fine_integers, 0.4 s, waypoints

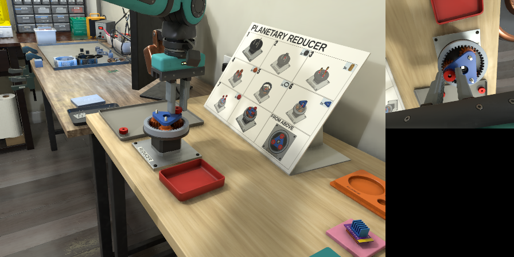R 518 263 114, 0 0 -100, -98 -18 0, 21. Camera 255 -378 394, 39 81 -43, 91 -41 5
51759,26335,11446,-24103,20135,-21,2136

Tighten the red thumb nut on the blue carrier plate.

51752,26346,11401,-9937,29821,-36,0
